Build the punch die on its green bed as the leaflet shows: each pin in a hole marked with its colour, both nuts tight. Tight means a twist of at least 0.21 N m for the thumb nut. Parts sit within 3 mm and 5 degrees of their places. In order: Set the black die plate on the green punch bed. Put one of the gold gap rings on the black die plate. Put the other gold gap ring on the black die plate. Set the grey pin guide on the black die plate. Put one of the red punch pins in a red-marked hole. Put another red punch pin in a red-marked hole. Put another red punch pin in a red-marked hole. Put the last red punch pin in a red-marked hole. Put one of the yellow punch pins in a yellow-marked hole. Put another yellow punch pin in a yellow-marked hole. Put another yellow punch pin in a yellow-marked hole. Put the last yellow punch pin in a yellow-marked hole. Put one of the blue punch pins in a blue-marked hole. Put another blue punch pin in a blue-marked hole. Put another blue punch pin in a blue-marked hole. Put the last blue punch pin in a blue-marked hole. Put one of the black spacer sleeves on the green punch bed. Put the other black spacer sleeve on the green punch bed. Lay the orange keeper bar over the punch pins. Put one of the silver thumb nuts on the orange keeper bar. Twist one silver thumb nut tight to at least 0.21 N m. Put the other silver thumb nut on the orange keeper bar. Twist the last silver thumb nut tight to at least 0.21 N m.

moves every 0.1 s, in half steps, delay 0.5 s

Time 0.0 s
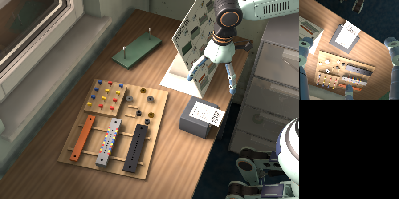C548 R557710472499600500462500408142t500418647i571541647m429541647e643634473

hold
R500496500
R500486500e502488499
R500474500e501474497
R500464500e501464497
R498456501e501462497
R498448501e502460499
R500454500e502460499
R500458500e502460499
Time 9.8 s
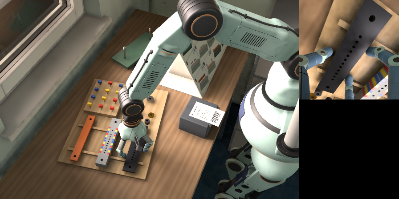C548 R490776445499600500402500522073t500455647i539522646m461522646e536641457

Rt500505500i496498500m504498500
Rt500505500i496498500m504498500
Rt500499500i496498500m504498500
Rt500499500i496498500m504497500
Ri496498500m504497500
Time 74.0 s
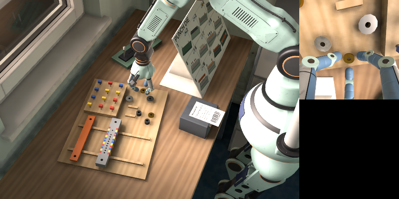C548 R497775517500600500439500580034t500475647i522513646m478513646e541640500

Rt500505500i496498500m504498500
hold
Rt500505500m504498500
Rt500505500i496498500m504498500
Rt500505500i496498500m504498500
Rt500505500m504497500
Rt500506500i496498500m504497500
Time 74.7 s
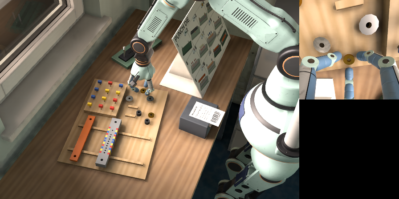C548 R497776517500600500439500580033t500475647i522512646m479512646e540640501

Rt500506500i496498500m504497500
Rt500502499i499499499m501499499
Rt500504497i495497497m506497497
Rt500506496i493496496m507496495
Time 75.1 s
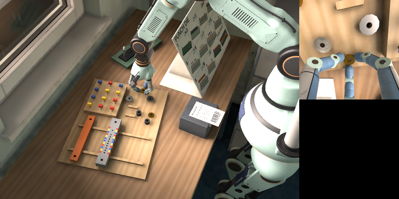C548 R497776517500600500439500580022t500481647i517510646m484510647e540640501

Rt500505497i494497497m507496496
Rm506497497
R498494501t500503499i496498498m505497498
R496478502t500502500i494497498m506497498
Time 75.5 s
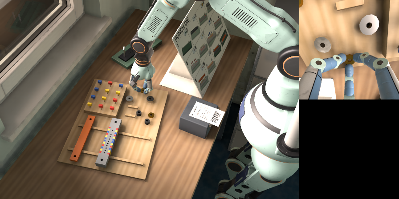C548 R497776517500600500439500580017t500484647i515509647m486508647e541640500

R486456512500502500500t500504499i493497497m507496497
R473438526500504500500t500505498i492496496m508496496
R458430545500508500500
R450432568499510498500
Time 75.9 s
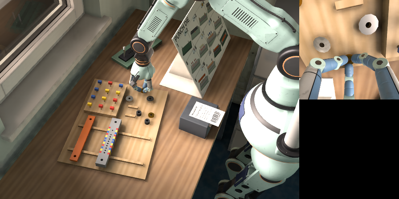C548 R497776517500600500439500580010t500489644i512507645m488506645e540640501

R445440584499512498500
R445452596500514500500
R448464598501514502500
R450472606501514502500
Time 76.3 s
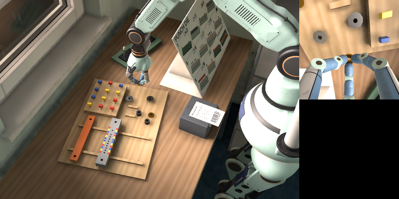C548 R493766521500600500441500581009t500488645i512506645m489506645e543636500

R460486603500512500500
R471498593500510500500
R485508569503506501500
R504518541503504501500
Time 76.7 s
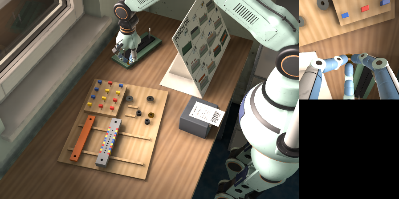C548 R481753539500600500449500586009t500488645i512506645m489506645e544639507

R514518517
R510510506
hold
hold
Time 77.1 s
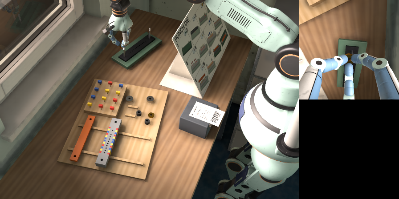C548 R474751560501600499457501590009t500488645i512507645m489506645e542654517

hold
hold
hold
R500502500
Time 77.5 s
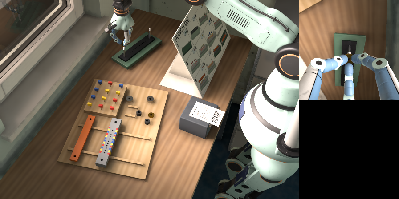C548 R475753564500600500458500591009t500488645i512507645m489506645e542658520

R500504500
R500508500
R500512500
R500512500
R500510500
R500510500
R500512500
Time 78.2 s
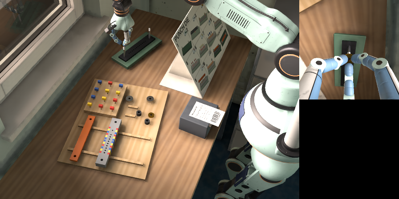C548 R475754564500600500457500590009t500488645i512507645m489506645e542658520

R500512500
R500512500
R500512500
R500512500
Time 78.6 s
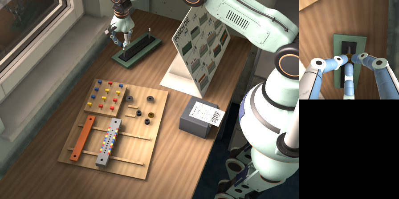C548 R475756564500600500457500590009t500488645i512507645m489506645e542659520

R500512500
R500510500
R500510500
R498512501
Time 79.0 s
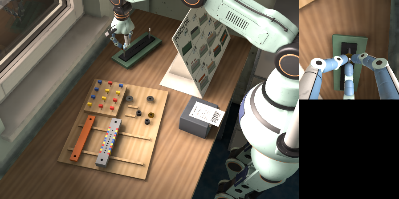C548 R475759564500600500457500591009t500488645i512507645m489506645e541661520

R500512500
R500512500
R500512500
R500512500
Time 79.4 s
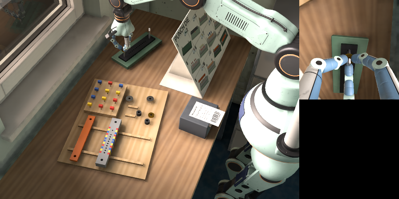C548 R475761564500600500457500591009t500488645i512507645m489506645e541662520

R500512500
R500512500
R500510500
R500510500
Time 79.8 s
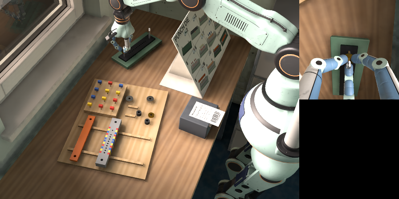C548 R475764564500600500457500590009t500488645i512506645m489506645e541664521

R500512500
R500512500
R500512500
R500512500
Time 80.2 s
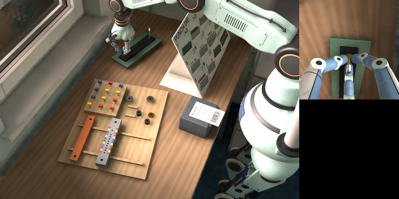C548 R475766564500600500457500590009t500488645i512506645m489506645e540666521

R500512500
R498508501
R500500500
hold
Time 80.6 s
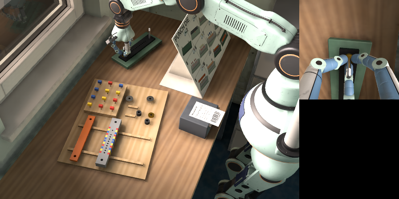C548 R475768564500600500457500590009t500488645i512506645m489506645e540667521

hold
hold
hold
hold
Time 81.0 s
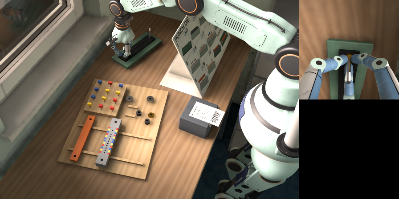C548 R475771564500600500457500590009t500488645i512506645m489506645e540669521

hold
R498498501t500503498i494497497m506497497
Rt500496500i501501499m499502499
Rt500489501i508505501m491506501
Rt500487502i510506502m489507502
Rt500490501i509506502m490506502
Ri505503501
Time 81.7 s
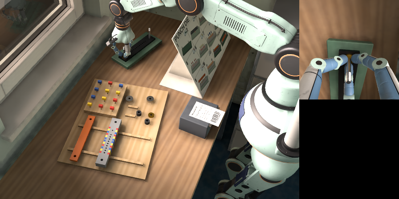C548 R475770564500600500457500590009t500488645i512506645m489506645e540669521

hold
hold
R500482500
R500456500
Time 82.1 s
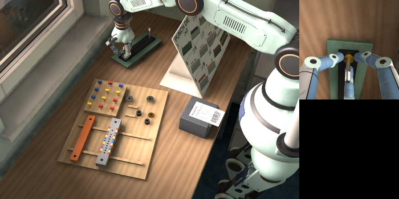C548 R475770564500600500457500590028t500477647i519511646m481511646e540669521

R504432491
R511422474500498500500
R522436443500494500500
R534470407499490498500
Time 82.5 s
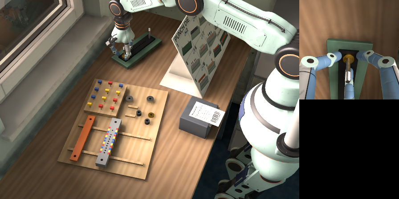C548 R475770564500600500457500590035t500474646i522513647m478513647e540669521

R542496384499486498500
R544506383499484498500
R546510382497482499500
R544516383497482499500
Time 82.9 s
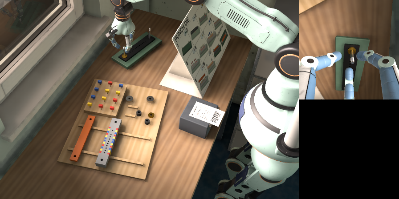C548 R477756560499600500456499590035t500474646i522513647m478513647e542657519

R543520381500480500500
R543522381500480500500
R543524386497482499500
R544528388497484499500
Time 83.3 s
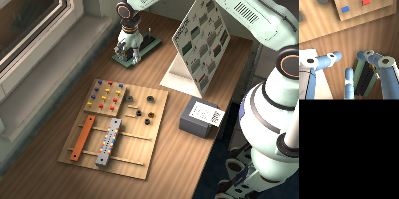C548 R486755536500600501447499585035t500474646i522513647m478513647e545638507

R541532394499484498500
R533536409499488498500
R526538434498492501500
R517536459498494501500
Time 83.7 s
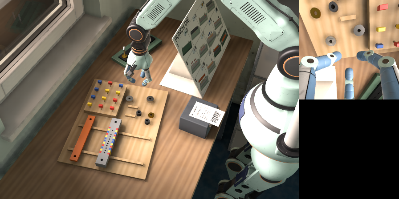C548 R494759513499600501436499577035t500474646i522513647m478513647e547629495

R509524479
R502510492
hold
hold
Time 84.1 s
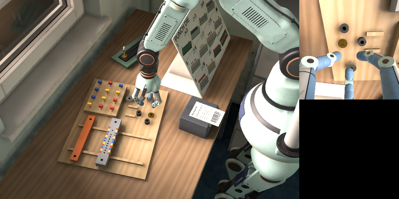C548 R504767489500600500428500569035t500474646i522513647m478513647e545627484

R500510500
R500520500500498500500
R499522498
R500518500
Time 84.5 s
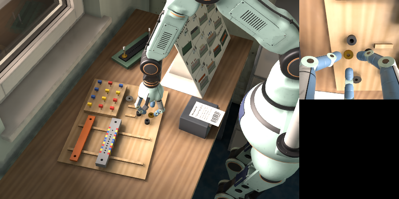C548 R505771485500600500426500568035t500474646i522513647m478513647e542630481

R500514500
R500510500
R500506500
hold
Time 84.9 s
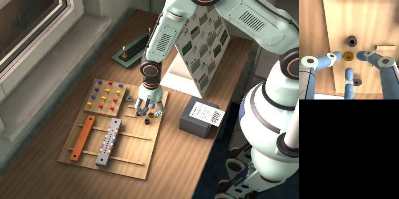C548 R505774485500600500426500567035t500474646i522513647m478513647e541632482

hold
Rt500504500i496498500m504498500
hold
Rt500504500i496498500m504498500
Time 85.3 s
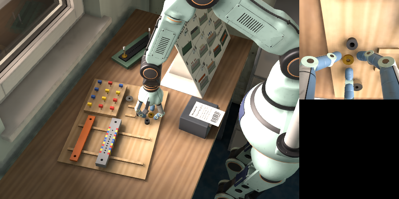C548 R505776484500600500426500567035t500474646i522513647m478513647e540634482

Rt500504500i496498500m504497500
Rt500504500i496498500m504497500
Rt500504500i496498500m504497500
Rt500504500i496497500m505498500
Rt500504500i496497500m505498500
Rt500499500i496497500m501500500
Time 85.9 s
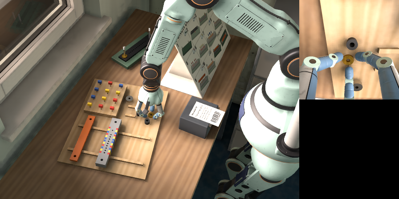C548 R505776485500600500426500567028t500478646i519511647m481511647e539634482

Rt500502499i497499498m503498498
Rt500505497i493497496m507496496
Rt500506497
Rt500505498m507496497
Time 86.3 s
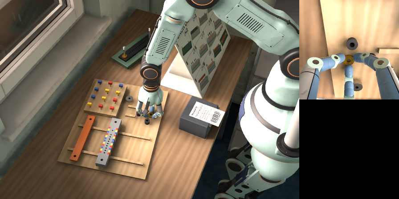C548 R505776485500600500426500567019t500482646i515509647m485509647e539634482

Ri495498498
Rt500502499i495497497m506497497
Rt500503499i494497497m507496497
Rt500504499i492496496m508495496
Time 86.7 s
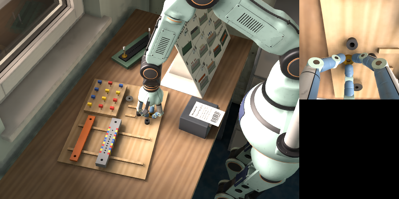C548 R505776484500600500426500567015t500484646i513507646m486508646e539634482

Rt500505498m509495495
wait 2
R495486503500502500500
R487466509
R472448533500506500500
R461442558500512500500
R457444585500516500500
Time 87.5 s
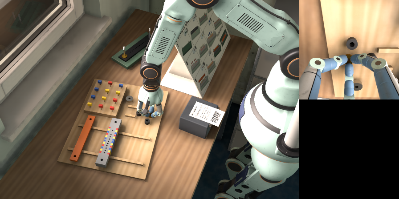C548 R505776485500600500426500567009t500487645i511506645m488507645e540634482

R463452604501518497500
R468458617502522499500
R474466621500524500500
R481472621500524500500
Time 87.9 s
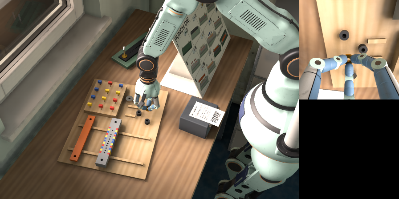C548 R501768489499600500428500570009t500487645i511506645m489506645e542630483

R485476624502524499500
R490480624502524499500
R491484627503526501500
R496486627501526502500
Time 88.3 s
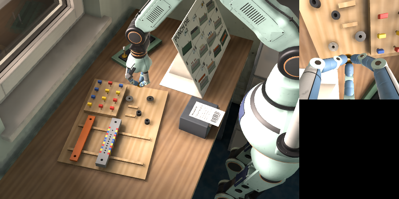C548 R494759509500600500438500578009t500487645i511506645m489506645e546629493

R499490625500526500500
R503492628502524499500
R508496628503524501500
R514498627503522501500
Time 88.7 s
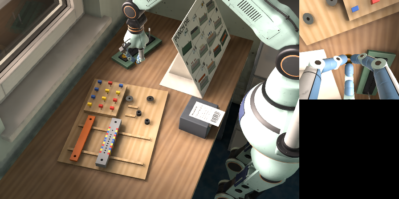C548 R490752539501600499455501589009t500487645i511506645m489506645e548633506

R521502623502520499500
R531508608501518502500
R538512584501514502500
R541514551503510501500
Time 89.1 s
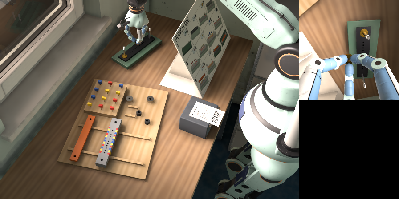C548 R490750567501600499473501596009t500487645i511506645m489506645e549643520

R538514520502506499500
R524508503
hold
R500500500
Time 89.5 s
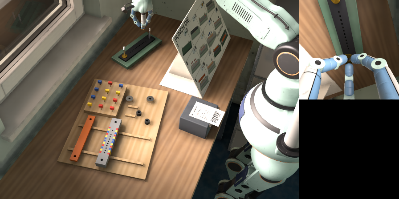C548 R496751592500600499487501599009t500487645i511506645m489506645e553658533

hold
hold
hold
R500500500
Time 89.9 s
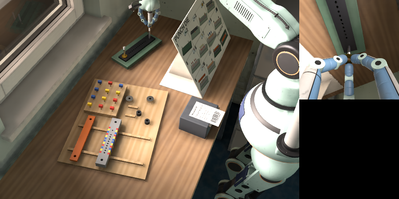C548 R502753596500600500491500600009t500487645i511506645m489506645e556659537

R503502501
R504504503
R501508502
R500510500
R500512500
R500512500
R500512500
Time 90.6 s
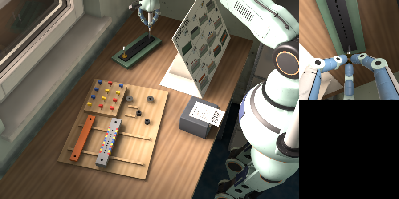C548 R502754597500600500491500600009t500487645i511506645m489506645e556659537

R500512500
R500512500
R500512500
R500512500
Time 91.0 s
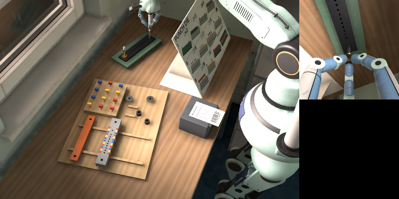C548 R503756597500600500491500600009t500487645i511506645m489506645e556660537

R500510500
R500510500
R502512499
R500500500
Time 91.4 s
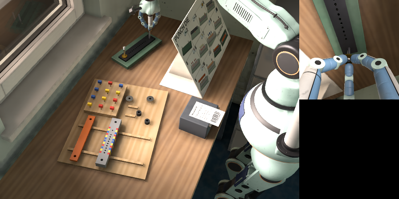C548 R502758597500600500491500600009t500487645i511506645m489506645e556662537

R500498500
hold
hold
hold
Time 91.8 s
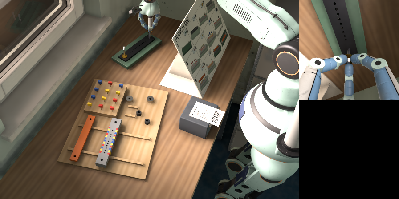C548 R502760597500600500491500600009t500487645i511506645m489506645e555663538

hold
R503502501
R504504503
R502502504
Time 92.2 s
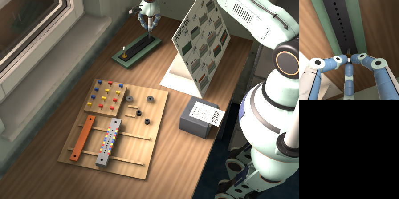C548 R502760597500600500491500600009t500487645i511506645m489506645e555663538

R499502503
R498502501
R497502499
R496502497
R498502496
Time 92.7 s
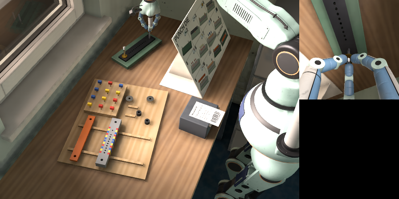C548 R502760597500600500491500600009t500487645i511505645m489506645e556663538

R502502495501500502500
R504500495
R504500498
R504500500t500504498
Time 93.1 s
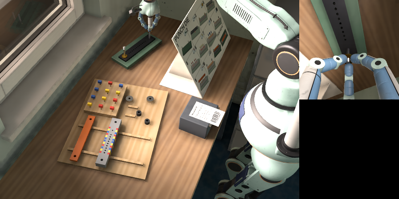C548 R502760597500600500491500600009t500487645i511505645m489506645e555663538

R504500503i491495495
R504500503
R501500502
R500500500
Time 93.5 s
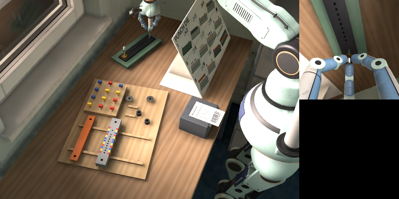C548 R502760597500600500491500600009t500488645i511506646m489507645e556662537

hold
R500498500
hold
hold
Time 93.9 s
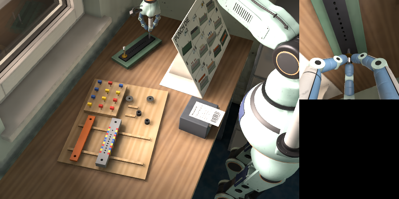C548 R503760597499600500491500600009t500487645i512506646m490506645e556662538

R500500500
R500504500
R500510500
R500512500
R500512500
R499512498
R499512498
